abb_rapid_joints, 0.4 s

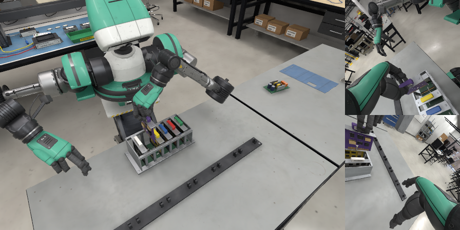R joints 72 90 -41 118 109 -72 -14, 430 -301 226, 1 0 -100, 72 70 1, 96, tips 15 -12 123, 24 105 124, 6 106 125, -9 40 66, -21 39 60. L joints 79 25 -43 122 87 -95 8, 349 -24 248, 0 0 -100, -18 98 0, 9, tips 15 -33 124, 25 -56 126, 6 -57 125, -10 -42 56, -22 -42 51. Torso joints 221. Camera 911 -172 773, -67 31 -68, 43 90 -2
T_ROB_R: MoveAbsJ [71.7,89.9,-41.4,118.0,109.4,-72.4,-14.3], vmax, fine, tool0;
T_ROB_R: g_MoveTo 96.0;
T_ROB_R: Set_thumb [15.1,-12.5,122.9];
T_ROB_R: Set_index [23.8,105.4,124.4];
T_ROB_R: Set_middle [6.2,106.4,125.5];
T_ROB_R: Set_ring [-9.4,40.4,65.7];
T_ROB_R: Set_little [-21.3,39.3,59.8];
T_ROB_L: MoveAbsJ [78.9,25.0,-43.2,121.8,87.1,-94.9,8.1], vmax, fine, tool0;
T_ROB_L: g_MoveTo 9.3;
T_ROB_L: Set_thumb [15.3,-32.6,124.4];
T_ROB_L: Set_index [24.9,-56.4,125.8];
T_ROB_L: Set_middle [6.3,-57.5,125.1];
T_ROB_L: Set_ring [-9.9,-42.2,56.1];
T_ROB_L: Set_little [-22.1,-42.1,51.0];
Set_torso [221.4];

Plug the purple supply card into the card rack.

T_ROB_R: Set_thumb [15.5,-11.9,123.5];
T_ROB_R: Set_index [23.7,105.0,124.6];
T_ROB_R: Set_middle [6.1,106.6,125.5];
T_ROB_R: Set_ring [-9.4,40.5,65.6];
T_ROB_R: Set_little [-21.1,38.9,59.5];
T_ROB_L: MoveAbsJ [76.6,25.2,-44.8,124.4,85.5,-93.4,8.5], vmax, fine, tool0;
T_ROB_L: g_MoveTo 0.0;
T_ROB_L: Set_thumb [17.3,-46.6,120.4];
T_ROB_L: Set_index [22.7,-47.9,122.8];
T_ROB_L: Set_middle [6.3,-51.5,122.2];
T_ROB_L: Set_ring [-10.0,-42.0,56.4];
T_ROB_L: Set_little [-21.4,-41.2,51.6];
